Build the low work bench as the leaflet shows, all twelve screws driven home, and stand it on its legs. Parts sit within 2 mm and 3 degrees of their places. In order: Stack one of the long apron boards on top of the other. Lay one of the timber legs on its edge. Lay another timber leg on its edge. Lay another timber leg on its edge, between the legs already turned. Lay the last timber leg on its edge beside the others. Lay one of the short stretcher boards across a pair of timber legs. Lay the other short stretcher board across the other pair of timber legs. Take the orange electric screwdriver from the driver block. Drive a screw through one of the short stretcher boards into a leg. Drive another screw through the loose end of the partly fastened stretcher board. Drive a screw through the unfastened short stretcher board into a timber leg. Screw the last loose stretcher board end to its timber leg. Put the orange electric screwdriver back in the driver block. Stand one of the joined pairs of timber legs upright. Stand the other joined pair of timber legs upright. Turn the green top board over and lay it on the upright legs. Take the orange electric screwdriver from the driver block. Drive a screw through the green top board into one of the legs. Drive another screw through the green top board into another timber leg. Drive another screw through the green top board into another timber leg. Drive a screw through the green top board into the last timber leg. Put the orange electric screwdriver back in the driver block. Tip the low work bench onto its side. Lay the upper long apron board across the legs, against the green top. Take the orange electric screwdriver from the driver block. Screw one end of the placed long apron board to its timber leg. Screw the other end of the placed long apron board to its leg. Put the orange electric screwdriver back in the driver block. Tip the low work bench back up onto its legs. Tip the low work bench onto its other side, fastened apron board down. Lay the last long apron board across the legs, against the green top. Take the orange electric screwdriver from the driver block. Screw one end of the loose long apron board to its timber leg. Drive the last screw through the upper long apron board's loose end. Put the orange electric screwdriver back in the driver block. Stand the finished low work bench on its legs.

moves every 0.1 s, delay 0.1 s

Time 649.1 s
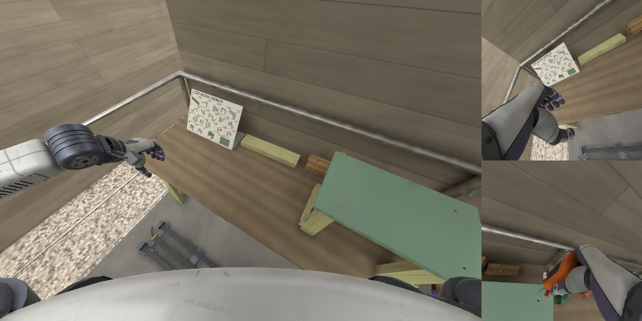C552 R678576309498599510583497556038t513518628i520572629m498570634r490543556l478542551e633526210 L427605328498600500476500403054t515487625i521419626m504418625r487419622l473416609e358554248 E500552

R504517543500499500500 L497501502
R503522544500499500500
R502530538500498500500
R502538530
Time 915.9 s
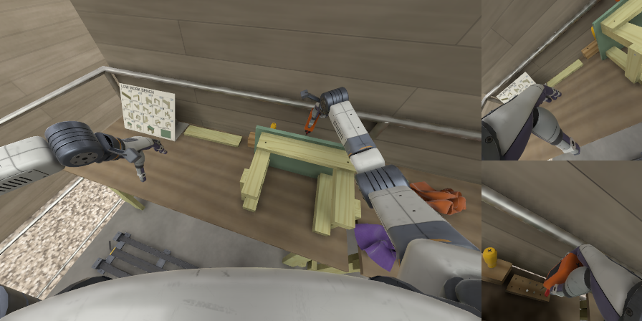C552 R584623408493599509545495589037t515519628i521571628m502570630r490543556l478542551e590591300 L426605329499600500476499403096t515512623i521394624m504393625r487393621l472396602e359551248 E500552

R501513500
R500507500
R500502499
hold
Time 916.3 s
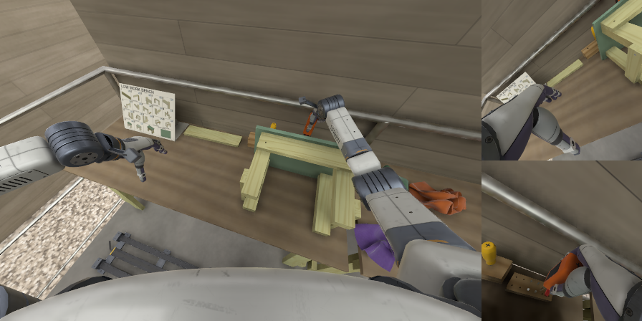C552 R585630408493599509545495589037t515519628i521571628m502570630r490543556l478542551e589593299 L426605329499600500476499403096t515512623i521394624m504393625r487393621l472396602e359552248 E500552

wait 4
R500500500
R499506500
R499512500
R499516500
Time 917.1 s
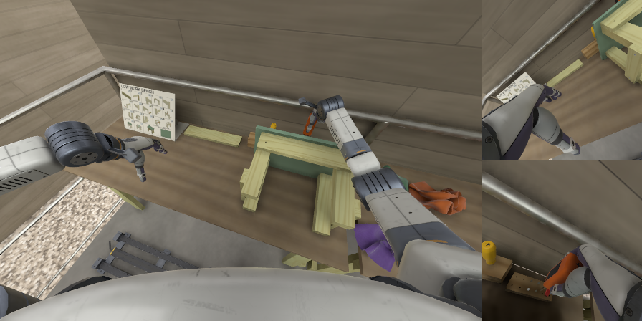C552 R585631408493599509545495589037t515519628i521571628m502570630r490543556l478542551e589593299 L426605329499600500476499403096t515512623i521394624m504393625r487393621l472396602e359551248 E500552

R500516500
R500510499
R500503499
hold
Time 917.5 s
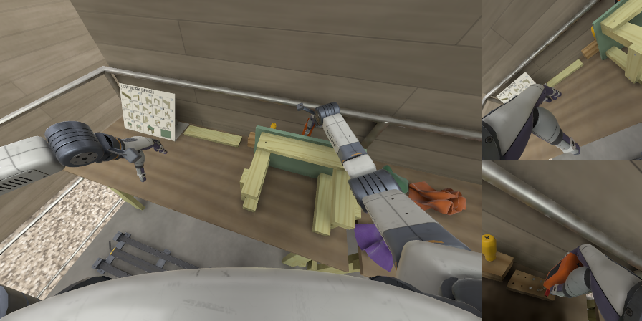C552 R584637408493599509544495589037t515519628i521571628m502570630r490543556l478542551e587595298 L426605329499600500476499403096t515512623i521394624m504393625r487393621l472396602e359551248 E500552

hold
hold
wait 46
R500503501
R500507503
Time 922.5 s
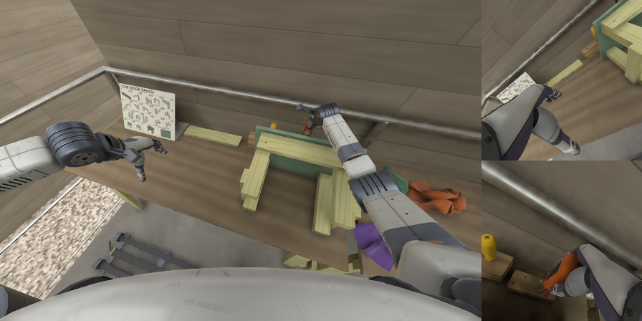C552 R584637408493599509545495589037t515519628i521571628m502570630r490543556l478542551e587595298 L426605329499600500476499403096t515512623i521394624m504393625r487393621l472396602e359552248 E500552

R499510503
R499509502
R500508501
R501507500
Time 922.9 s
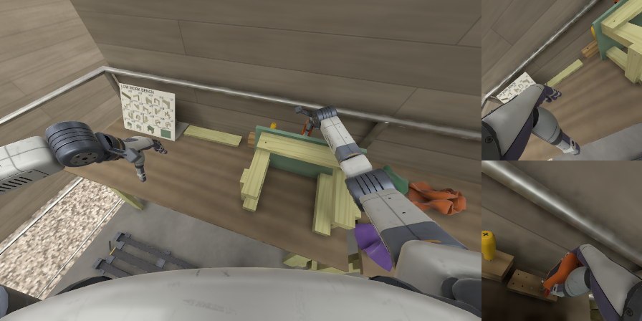C552 R584642409493599509544495589037t515519628i521571628m502570630r490543556l478542551e586595299 L426605329499600500476499403096t515512623i521394624m504393625r487393621l472396602e359552248 E500552

R500507500
R500508499
R501509499
hold
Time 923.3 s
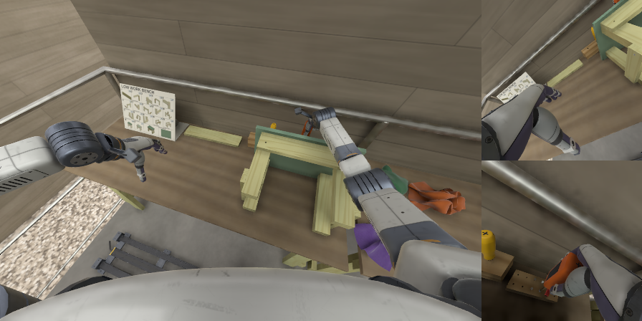C552 R585642410493599510544494589037t515519628i521571628m502570630r490543556l478542551e585595300 L426605330499600500476500403096t515512623i521394624m504393625r487393621l472396602e359552249 E500552

hold
hold
hold
hold
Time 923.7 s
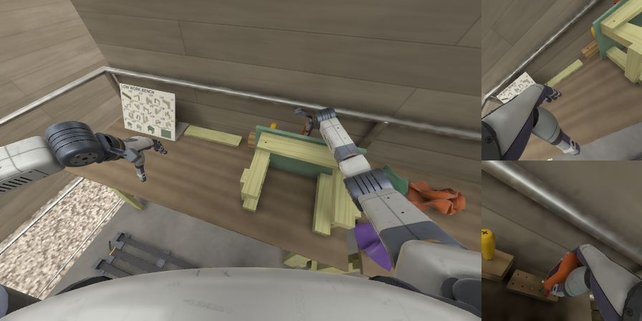C552 R585643410493599510544494589037t515519628i521571628m502570630r490543556l478542551e585595300 L426605330499600500476500403096t515512623i521394624m504393625r487393621l472396602e359552249 E500552

hold
hold
hold
R500504499
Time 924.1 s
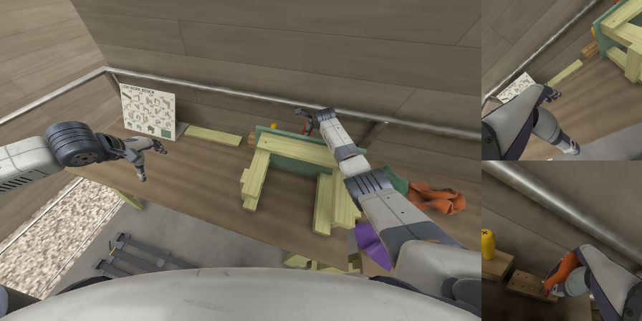C552 R585643410493599510544494589037t515519628i521571628m502570630r490543556l478542551e585595300 L426605330499600500476500403096t515512623i521394624m504393625r487393621l472396602e359552249 E500552

R500501499
R500499500
R501498500
R501496500
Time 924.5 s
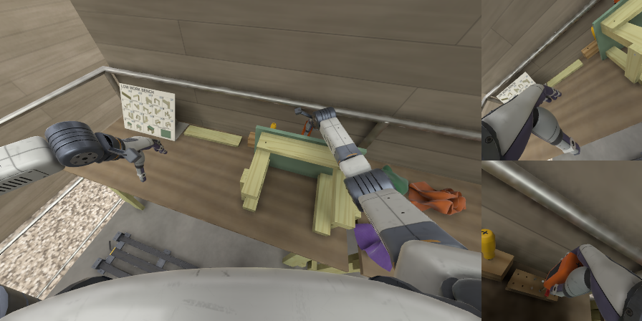C552 R584642410493599509544495589037t515519628i521571628m502570630r490543556l478542551e585595299 L426605329499600500476499403096t515512623i521394624m504393625r487393621l472396602e359551248 E500552

R500493499
R500490499
R499487500
R500486500
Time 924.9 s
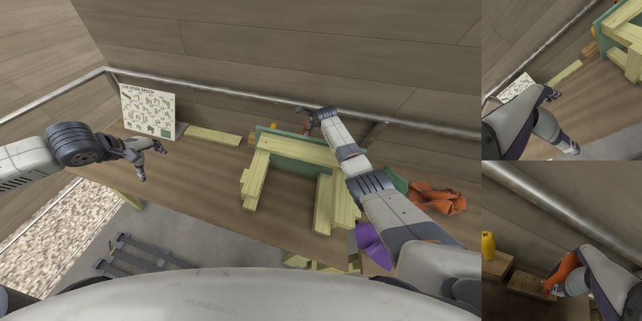C552 R584641409493599509544495589037t515519628i521571628m502570630r490543556l478542551e586595299 L426605329499600500476499403096t515512623i521394624m504393625r487393621l472396602e359551248 E500552

R500484501
R500484500
R500482499
R500476498
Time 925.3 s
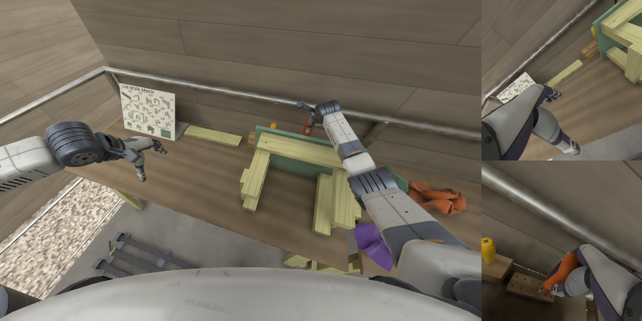C552 R585635409493599509545495589037t515519628i521571628m502570630r490543556l478542551e587593300 L426605329499600500476499403096t515512623i521394624m504393625r487393621l472396602e359551248 E500552

R501470498
R500467498e509490502
R500469498
R499480498
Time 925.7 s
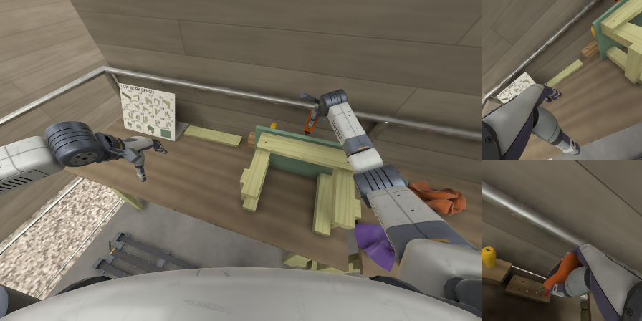C552 R585623409493599510545494589037t515519628i521571628m502570630r490543556l478542551e589591300 L426605329499600500476499403096t515512623i521394624m504393625r487393621l472396602e359551248 E500552

R500492499
hold
hold
hold
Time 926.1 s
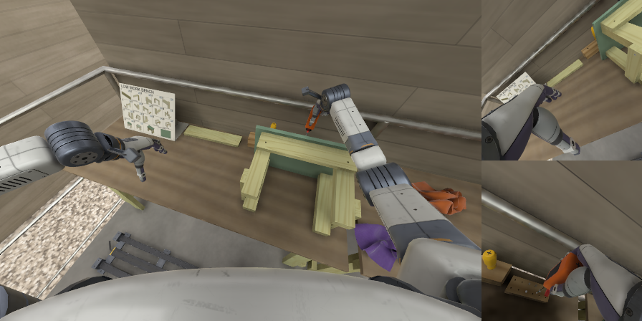C552 R585620409493599509545495589037t515519628i521571628m502570630r490543556l478542551e590589300 L426605329499600500476499403096t515512623i521394624m504393625r487393621l472396602e359551248 E500552

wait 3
R500492497500499500500
R501484494501498500500
R501471489501496500500
R501461485501493500500
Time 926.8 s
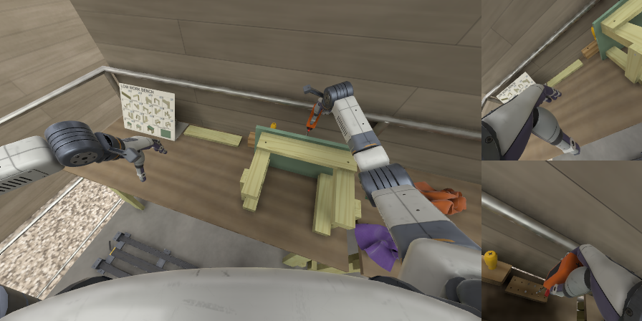C552 R585617408493599510543494590037t515519628i521571628m502570630r490543556l478542551e592589300 L426605329499600500476499403096t515512623i521394624m504393625r487393621l472396602e359551248 E500552

R502451481502491500500
R502446479502491499500
R503443479501490499500
R504441481501490499500
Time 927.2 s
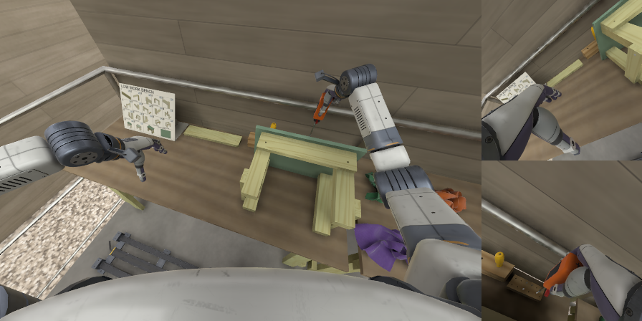C552 R585597400493599512532491594037t515519628i521571628m502570630r490543556l478542551e599587297 L426605330499600500476499403096t515512623i521394624m504393625r487393621l472396602e359551248 E500552

R504441481501490500500
R503444480501490500500e514477500
R505448478501490499500e515478498
R507454474501490499500
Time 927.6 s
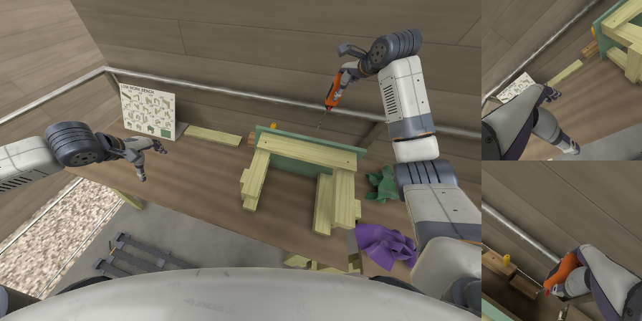C552 R587575392492599512518489598037t515519628i521571628m502570630r490543556l478542551e605579297 L426605329499600500476499403096t515512623i521394624m504393625r487393621l472396602e359552248 E500552

R509466467501490499500
R510477459501490499500
R512491451501490499500
R513498445501490499500
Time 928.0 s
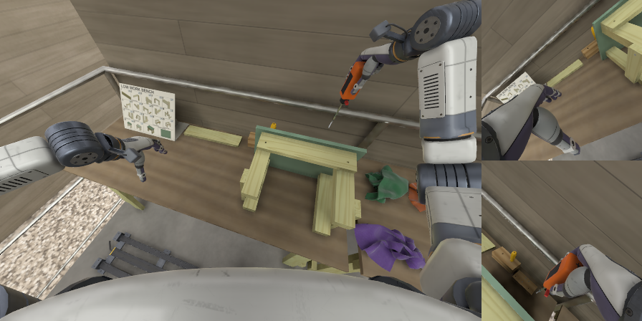C552 R591562378492599514505487599037t515519628i521571628m502570630r490543556l478542551e612575292 L426605329499600500476499403096t515512623i521394624m504393625r487393621l472396602e359551248 E500552

R513501441501491499500
R512500441501491499500
R512503444500491499500
R512506449500491499500
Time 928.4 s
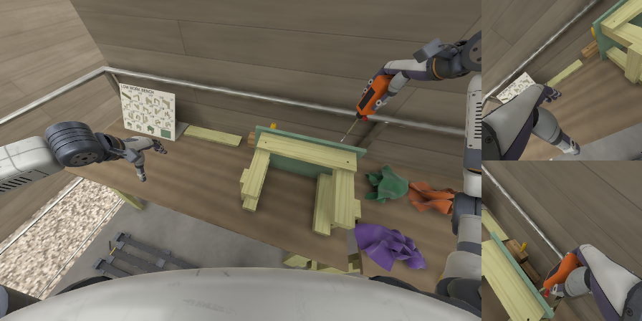C552 R595563355492599515491484598037t515519628i521571628m502570630r490543556l478542551e624579275 L426605330499600500476499403096t515512623i521394624m504393625r487393621l472396602e359551248 E500552

R511510460500493500500
R509511473500495500500
R506510487
R502508496
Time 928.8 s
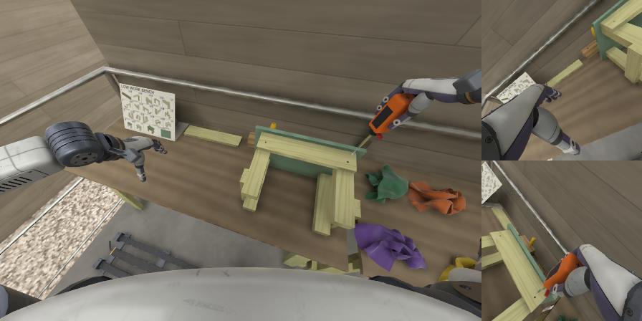C552 R600566340492598515483483597037t515519628i521571628m502570630r490543556l478542551e629583259 L426605330499600500476499403096t515512623i521394624m504393625r487393621l472396602e359552249 E500552

hold
R499501500499500500500
hold
hold
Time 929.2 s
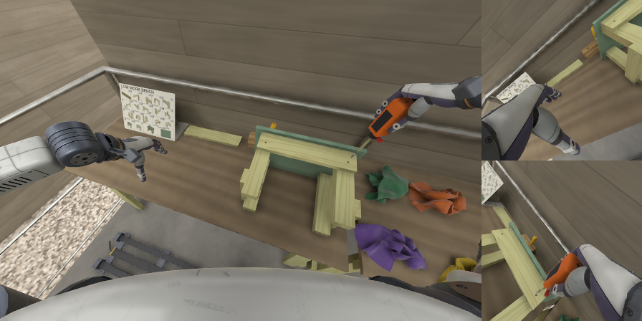C552 R600568340492599514482484597037t515519628i521571628m502570630r490543556l478542551e629585257 L426605329499600500476499403096t515512623i521394624m504393625r487393621l472396602e359552248 E500552

hold
hold
R500499500
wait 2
R502498500
R505496501
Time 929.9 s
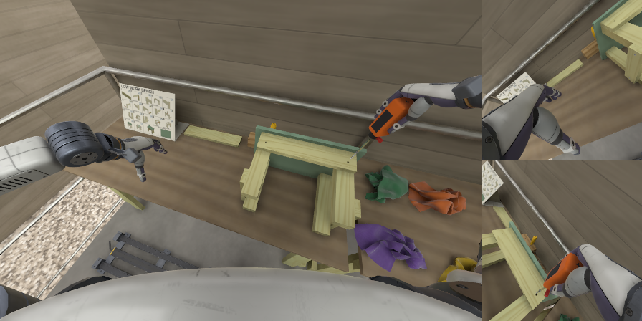C552 R600568340492599514482484597037t515519628i521571628m502570630r490543556l478542551e629584257 L426605329499600500476499403096t515512623i521394624m504393625r487393621l472396602e359552248 E500552

R505497501
R504500500
hold
R500500499
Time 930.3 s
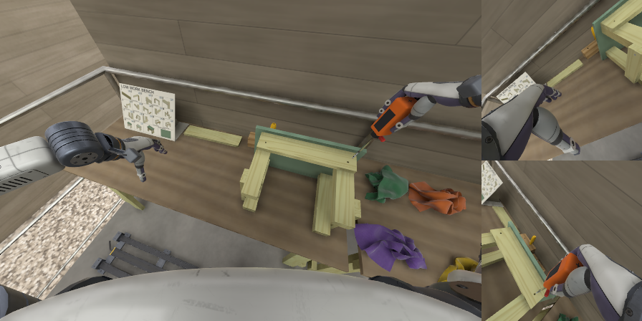C552 R602568340492599514482484597037t515519628i521571628m502570630r490543556l478542551e629584257 L426605329499600500476499403096t515512623i521394624m504393625r487393621l472396602e359552248 E500552

hold
hold
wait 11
R500503500
R500507501
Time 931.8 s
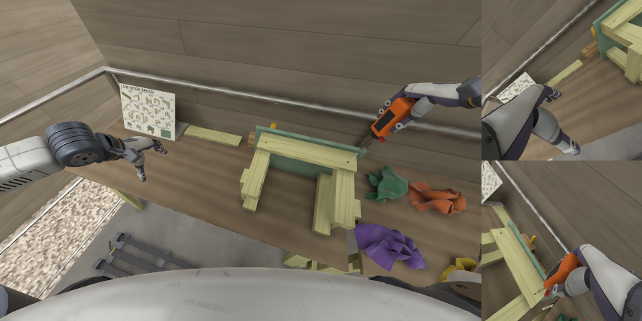C552 R602568340492599514482484597037t515519628i521571628m502570630r490543556l478542551e629584257 L426605329499600500476499403096t515512623i521394624m504393625r487393621l472396602e359552248 E500552

R500510502
R500510502
R500510501
R500508501
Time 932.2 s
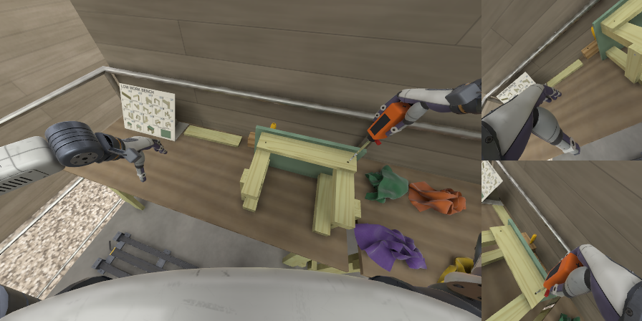C552 R602573341492599514483484597037t515519628i521571628m502570630r490543556l478542551e628587256 L426605329499600500476499403096t515512623i521394624m504393625r487393621l472396602e359552248 E500552

R500507500
R500506500
R499505500
R499504501
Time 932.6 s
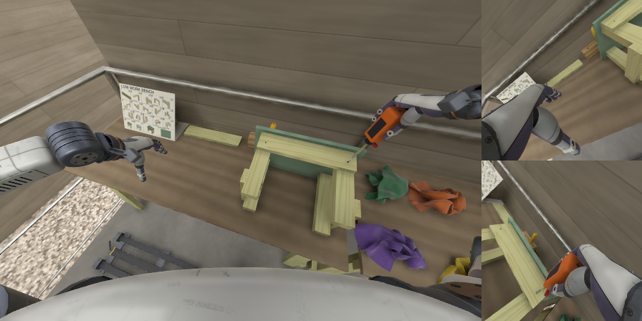C552 R602576341492599514482484597037t515519628i521571628m502570630r490543556l478542551e627589254 L426605330499600500476499403096t515512623i521394624m504393625r487393621l472396602e359552248 E500552

hold
hold
hold
R500501500
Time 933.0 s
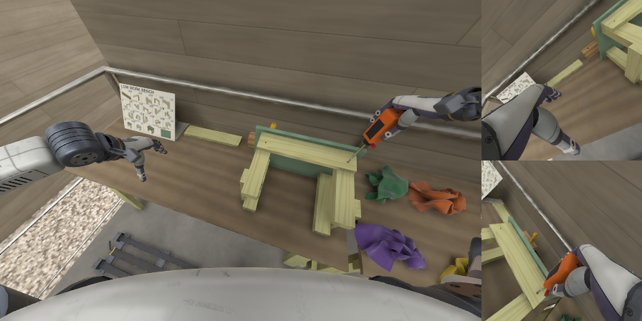C552 R602577341492599514482484597037t515519628i521571628m502570630r490543556l478542551e627590254 L426605329499600500476499403096t515512623i521394624m504393625r487393621l472396602e359552248 E500552

R501504500
R501505500
R500504500
R500503500
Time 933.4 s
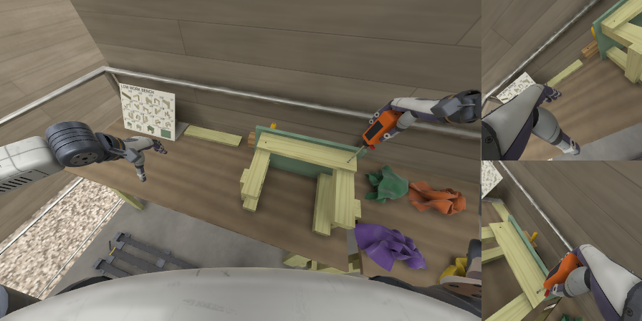C552 R602579342492599514482484597037t515519628i521571628m502570630r490543556l478542551e627591253 L426605329499600500476499403096t515512623i521394624m504393625r487393621l472396602e359552248 E500552

R500504500
R500503500
R499503500
hold
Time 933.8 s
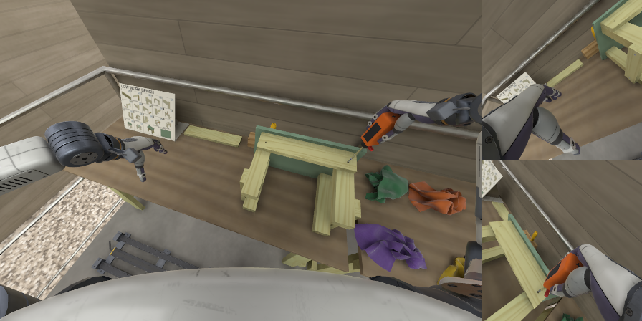C552 R602580342492599514482484597037t515519628i521571628m502570630r490543556l478542551e626592253 L426605329499600500476499403096t515512623i521394624m504393625r487393621l472396602e359552248 E500552

R500501500
hold
hold
hold
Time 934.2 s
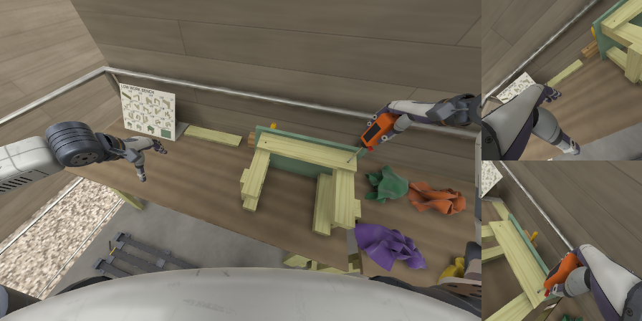C552 R602581342492599514482484597037t515519628i521571628m502570630r490543556l478542551e626592253 L426605330499600500476499403096t515512623i521394624m504393625r487393621l472396602e359552249 E500552

R500502500
R500503500
R500504501
hold
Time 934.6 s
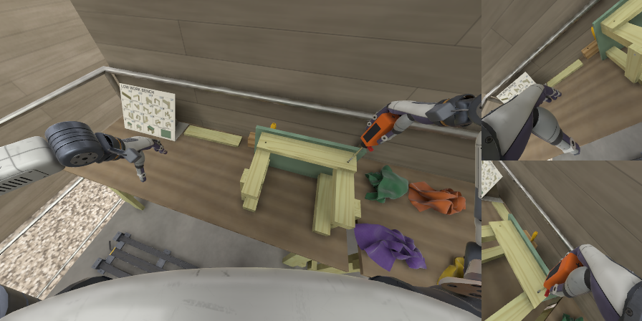C552 R602581342492599515482484597037t515519628i521571628m502570630r490543556l478542551e626592253 L426605330499600500476499403096t515512623i521394624m504393625r487393621l472396602e359552249 E500552

R501505502
R501506502
hold
R501506501
